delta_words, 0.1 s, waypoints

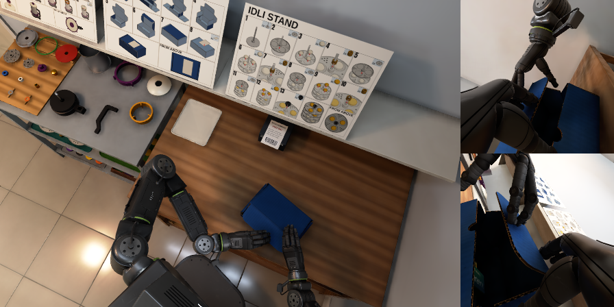R 215 1191 141, 25 56 79, -45 -65 61, 81, tips 13 -11 103, 17 80 106, 3 90 106, -11 90 102, -23 87 86. L 95 1219 145, 64 68 36, -77 59 24, 81, tips 13 10 103, 17 -86 105, 4 -89 105, -11 -90 102, -23 -86 87. Base. Camera 2122, 0 93 36, 100 0 0

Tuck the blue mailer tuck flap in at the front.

R left 1 tipaway 0t501500500i501497500m500500500r500500500l500501499 L right 1 down 1 away 1 tipaway 0t501501500i500497499m500500500r500501500l499498499 B500500500
